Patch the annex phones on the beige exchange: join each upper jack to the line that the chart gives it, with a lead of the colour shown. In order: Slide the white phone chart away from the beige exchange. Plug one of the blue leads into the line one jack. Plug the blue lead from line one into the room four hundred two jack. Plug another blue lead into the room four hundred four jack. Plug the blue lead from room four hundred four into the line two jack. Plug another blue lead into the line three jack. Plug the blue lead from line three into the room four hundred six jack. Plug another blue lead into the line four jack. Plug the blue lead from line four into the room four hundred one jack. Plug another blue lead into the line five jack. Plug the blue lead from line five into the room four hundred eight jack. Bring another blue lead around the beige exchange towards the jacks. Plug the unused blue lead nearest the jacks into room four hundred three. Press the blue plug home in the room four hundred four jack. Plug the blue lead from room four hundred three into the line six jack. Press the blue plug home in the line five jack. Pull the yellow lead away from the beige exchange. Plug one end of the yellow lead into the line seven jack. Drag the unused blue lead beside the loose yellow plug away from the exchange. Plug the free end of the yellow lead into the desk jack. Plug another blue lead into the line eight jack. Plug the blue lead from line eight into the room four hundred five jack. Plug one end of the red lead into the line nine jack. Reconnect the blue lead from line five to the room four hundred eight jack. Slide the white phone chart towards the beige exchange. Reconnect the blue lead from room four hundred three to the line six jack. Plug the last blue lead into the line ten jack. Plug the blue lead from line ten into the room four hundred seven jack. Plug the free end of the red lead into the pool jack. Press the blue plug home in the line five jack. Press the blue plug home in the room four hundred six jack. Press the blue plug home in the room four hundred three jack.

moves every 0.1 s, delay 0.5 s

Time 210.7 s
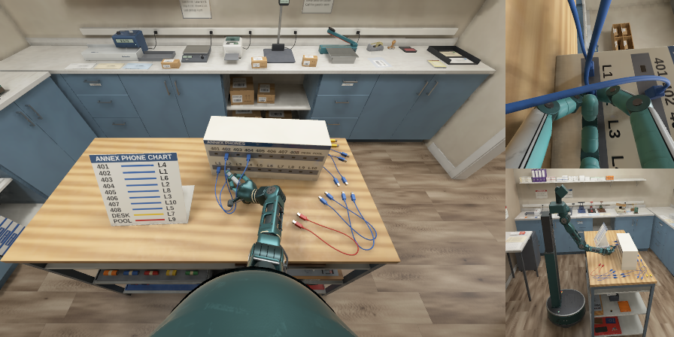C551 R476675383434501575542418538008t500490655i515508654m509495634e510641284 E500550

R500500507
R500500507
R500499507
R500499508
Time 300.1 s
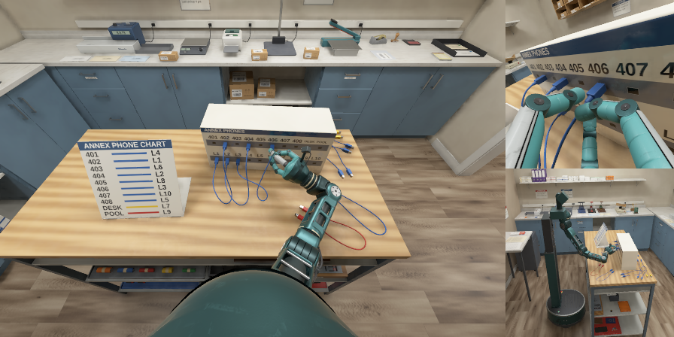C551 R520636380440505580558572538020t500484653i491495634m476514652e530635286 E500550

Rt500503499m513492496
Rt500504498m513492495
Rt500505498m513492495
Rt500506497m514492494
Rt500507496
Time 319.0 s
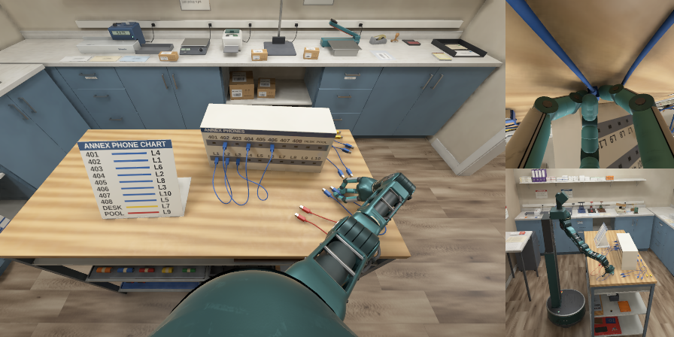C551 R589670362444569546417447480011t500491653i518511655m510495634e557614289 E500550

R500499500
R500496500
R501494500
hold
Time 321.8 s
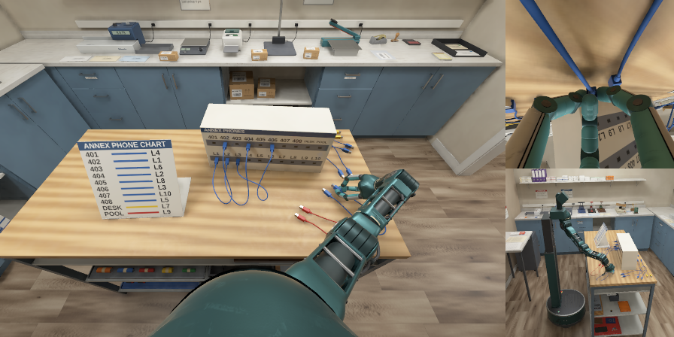C551 R588665362445569547417447480009t500490653i515509654m510494634e556615288 E500550

R483481499505512512500
R484484499504511513500
R484487500503510514500
R483490500503508515500
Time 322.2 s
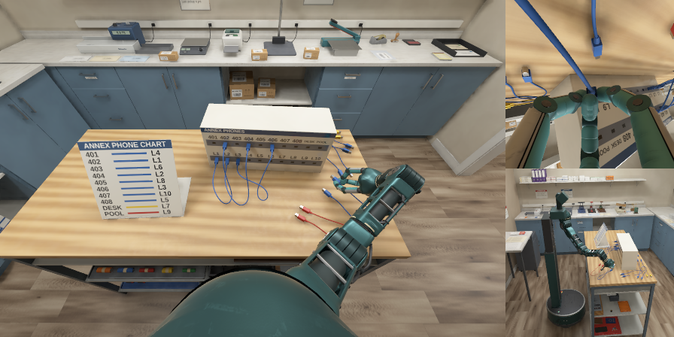C551 R583652362445561557420441487009t500490653i515509654m510494634e552622285 E500550

R483495501502506516500
R484499502500505516500
R486501502498504517500
R488502502497503517500
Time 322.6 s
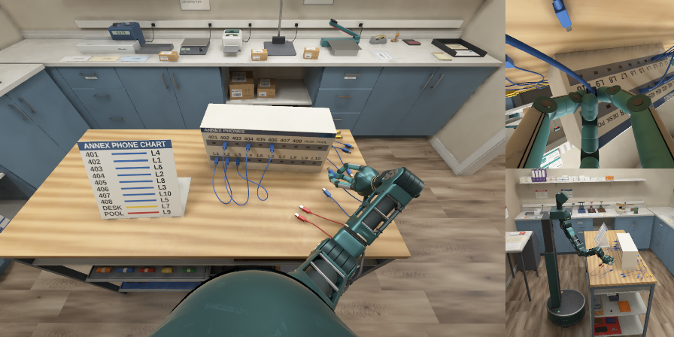C551 R576643362447548570429429496009t500490653i515509654m510494634e548628281 E500550

R490501502496502517500
R490501503496502517500
R491501503496502516500
R491503502495502516500
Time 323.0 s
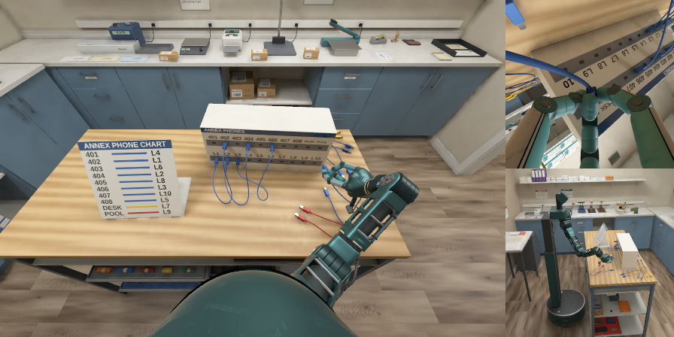C551 R569640363446535576446416501009t500490653i515509654m510494634e545631279 E500550

R492502503495501516500
R492502503495501516500
R493502504494501516500
R492503503494501516500
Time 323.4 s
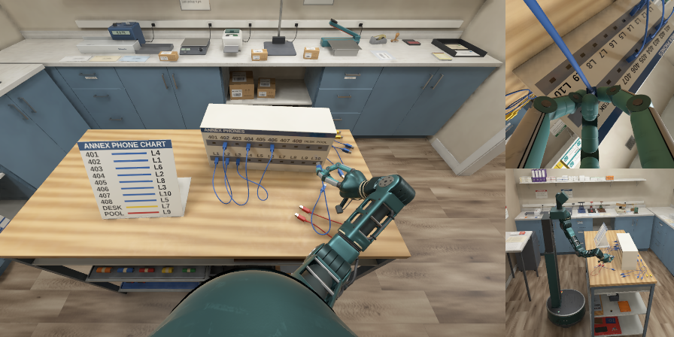C551 R564641363442526577469405508009t500490653i515509654m510494634e545631279 E500550

R492503504494501516500
R491503504494501516500
R491503504494501516500
R490504504494501516500
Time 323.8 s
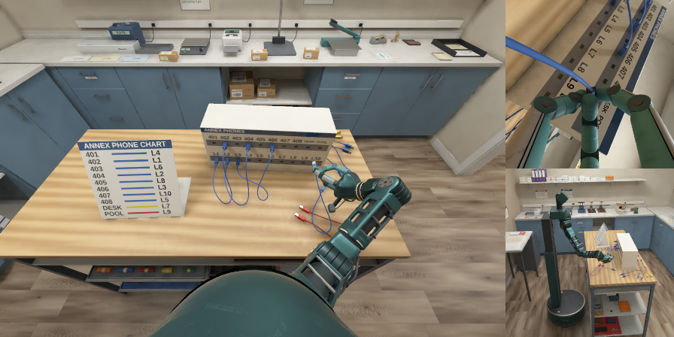C551 R561641365438517577491402515009t500490653i515509654m510494634e546629280 E500550

R489504504494501516500
R488504505494500516500
R485505506494500516500
R480506508494500515500
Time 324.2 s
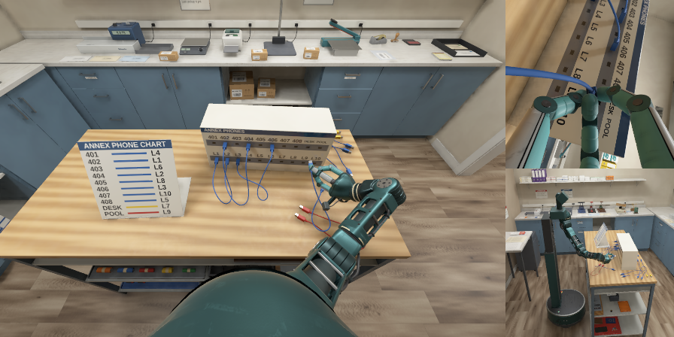C551 R557642366437510577514404524009t500490653i515509654m510494634e548627282 E500550

R472510510495500511500
R467513511497500506500
R466518511
R470520511
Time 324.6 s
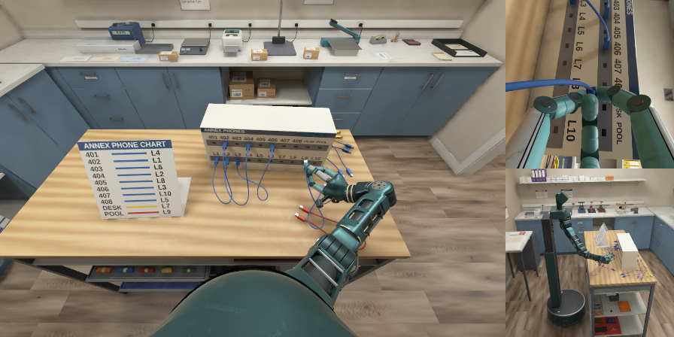C551 R553644368436502577536412532009t500490653i515509654m510494634e548626284 E500550

R478517508
R486511505
R493506502
hold
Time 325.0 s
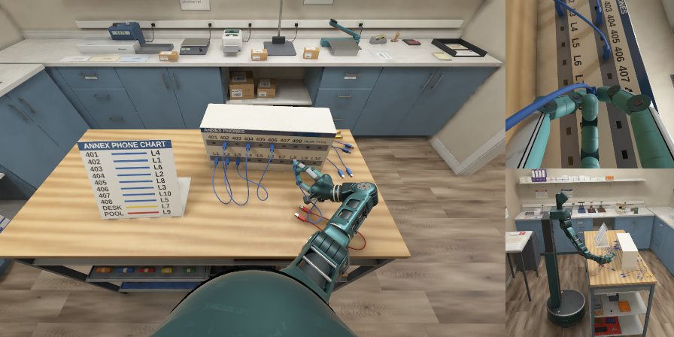C551 R542647372436497577550422538009t500490653i515509654m510494634e543628286 E500550

hold
hold
R495501501
R489503503500499501500
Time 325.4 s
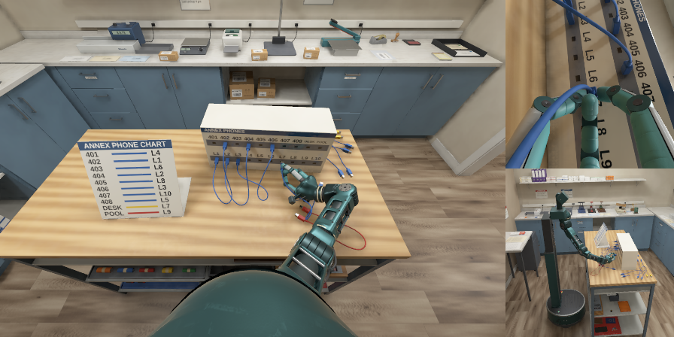C551 R532654375436497577550422538009t500490653i515509654m510494634e538631286 E500550

R481505504500498502500
R476507505500498502500
R474507505
R473505505500499501500
R473503503
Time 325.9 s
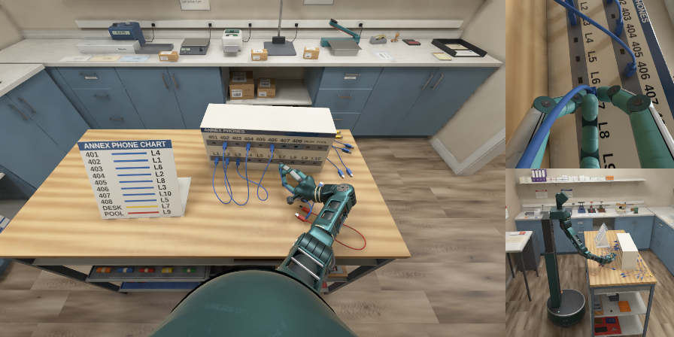C551 R531655375436497577550422538009t500490653i515509654m510494634e537632286 E500550

R473503502
R472503502
R472503503
R472503505
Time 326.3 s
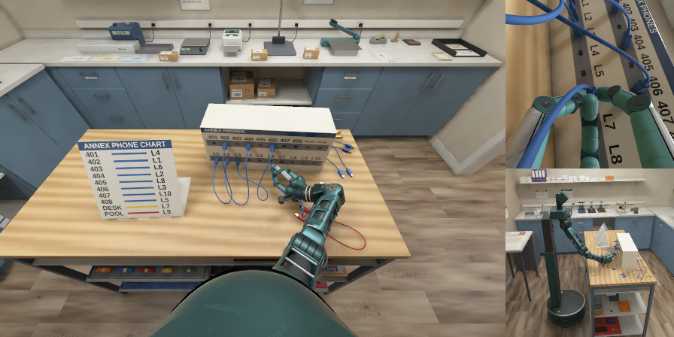C551 R522657377435496576551423539009t500490653i515509654m510494634e532633287 E500550

R474503506
R480501506
R487500505
hold
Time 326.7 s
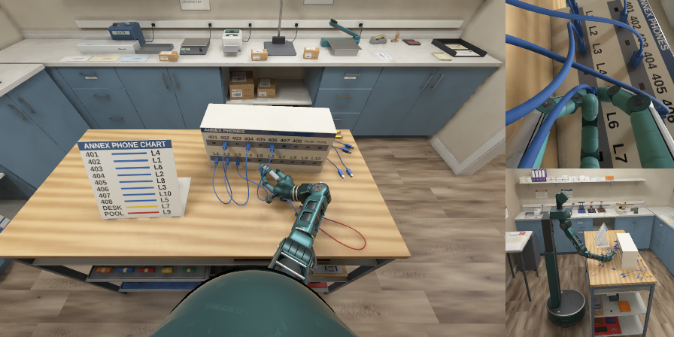C551 R511659378434495575551423540009t500490653i515509654m510494634e526637285 E500550

hold
hold
R500500501
R500500502501501499500
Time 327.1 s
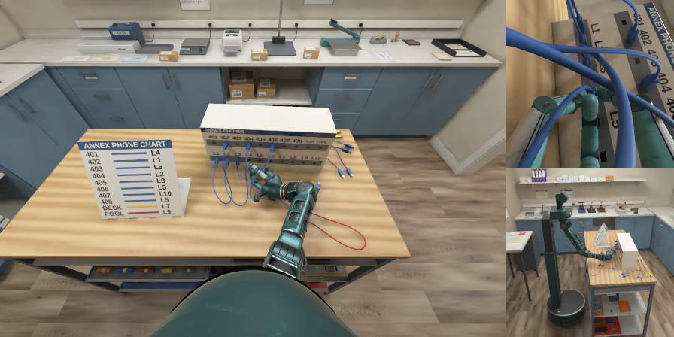C551 R500660380434495575551423540009t500490653i515509654m510494634e521639284 E500550

R500500503
R500500503
R500500503
R500500503
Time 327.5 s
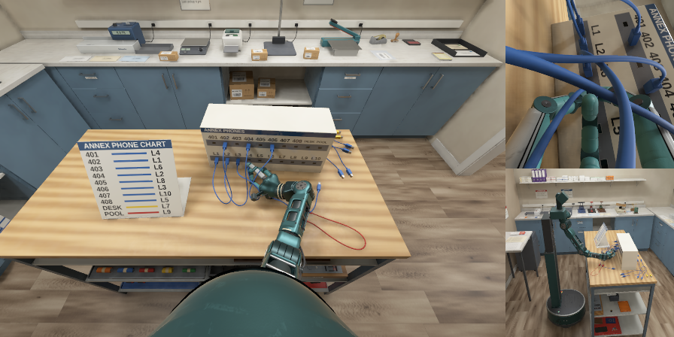C551 R499660381434495575551423540009t500490653i515509654m510494634e520639284 E500550

R501499504
R501499505
R500500505
R500500505
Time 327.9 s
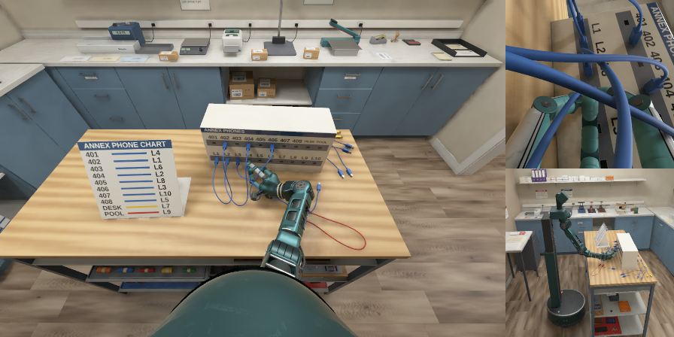C551 R499660382435495576551423538009t500490653i515509654m510494634e520639285 E500550

hold
hold
R500500502
hold
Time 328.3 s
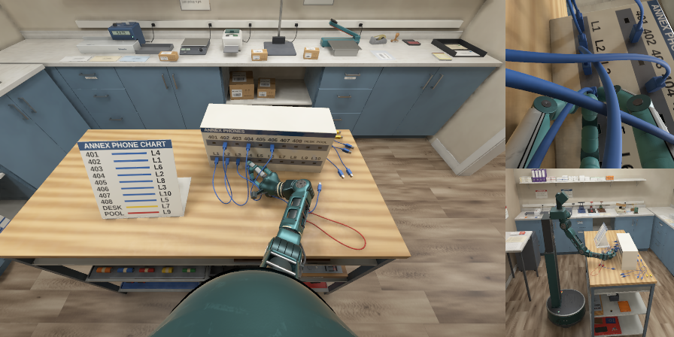C551 R499660383435495576550423538009t500490653i515509654m510494634e521638287 E500550

Rt500493500i505503500
Rt500488499i510506500
Rt500488498i510506499
Rt500494500i507504500
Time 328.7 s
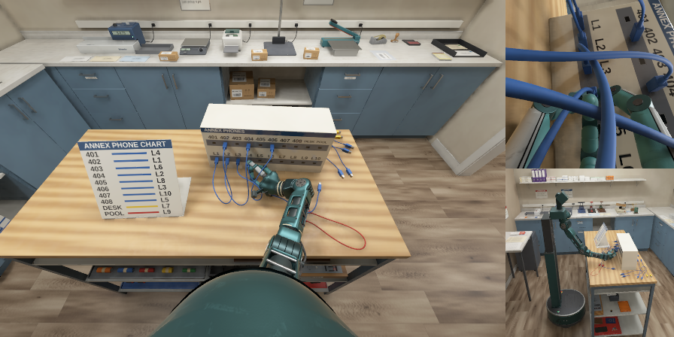C551 R499660384435495575550423539009t500490653i515509654m510494634e521637288 E500550

Rt500502501i499500501
Rt500506501i496498501
hold
hold
